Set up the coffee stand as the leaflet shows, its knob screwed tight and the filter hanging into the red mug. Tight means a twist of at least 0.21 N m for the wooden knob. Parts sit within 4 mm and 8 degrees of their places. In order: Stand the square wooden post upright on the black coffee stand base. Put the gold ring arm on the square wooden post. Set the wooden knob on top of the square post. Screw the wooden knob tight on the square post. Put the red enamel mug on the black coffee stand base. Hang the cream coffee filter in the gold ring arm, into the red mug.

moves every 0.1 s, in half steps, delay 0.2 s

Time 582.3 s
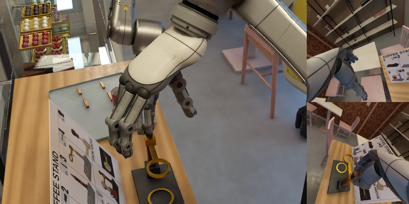C536 R483680471500600500473500404023t515532634i525570635m506570635r489543568e485583568 L491603375500600500583500556104t509510633i525388635m507387635r489387631e575600347

Rt501515496r500500497
Rt501515496i500494499m500492498r500501497
Rt500508498i500497499m500496499r500500499
Rt500501500i499500500m499500500r500500502
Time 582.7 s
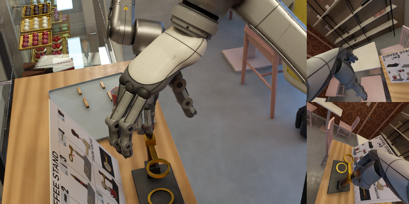C536 R483680471500600500473500404022t515531634i525569635m506570635r489544564e485583568 L491603374500600500583500556104t509510633i525388635m507387635r489387631e575600347

Rt500499500i499501500m500501500
hold
Rt500500499i500501500m500501500
Rt500499500i500502500m500501500
Rt499496500i500505500m500505499
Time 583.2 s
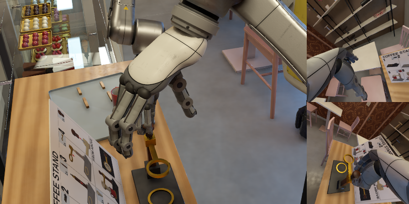C536 R483680471500600500473500404026t515529634i525571635m506571636r489544566e485583568 L491603374500600500583500556104t509510633i525388635m507387635r489387631e575600347

Ri500504500
Ri500502500r500500501
Ri501501500r500500503
Rr500500504
Ri500501500
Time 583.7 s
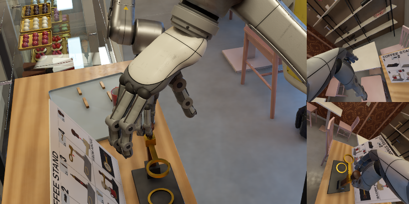C536 R483680471500600500473500404034t514525634i525575635m506576635r489543567e485583568 L491603374500600500583500556104t509510633i525388635m507387635r489387631e575600347

Rr500500502
Ri500501500
Rt501504500i500498500m501498500r500500501
Rt501505500i500497500m501496500
hold
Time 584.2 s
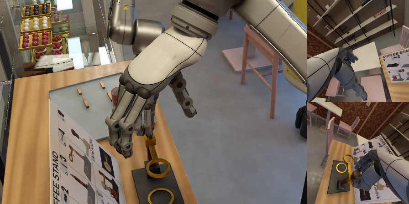C536 R483680471500600500473500404034t514526634i525576635m506576635r489543571e485583568 L491603374500600500583500556104t509510633i525388635m507387635r489387631e575600347

Rt501504500i500497500m500496500
Rt500499500i500497500m500496500
Ri500497501
Rt500501499i500501500m499500500
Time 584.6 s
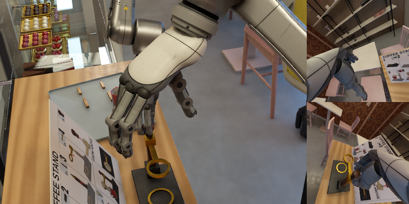C536 R483680471500600500473500404026t515529634i525572635m507572635r489543571e485583568 L491603375500600500583500556104t509510633i525388635m507387635r489387631e575600347

Rt501510498i500499499m499499499r500500499
Rt501513497i500497498m500496498r500500497
Rt501511498i500497499
Rt501511498i500497500r500500497
Rt500505499i500498500m500498499r500500499
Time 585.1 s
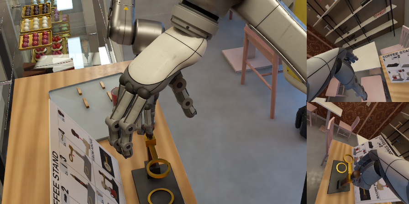C536 R483680471500600500473500404023t515531634i525571634m507571635r489544569e485583568 L491603375500600500583500556104t509510633i525388635m507387635r489387631e575600347

Rt500499500i499500500m499500500r500500502
Ri500501500m499501500
Rt500499500
Ri500502500m500502500
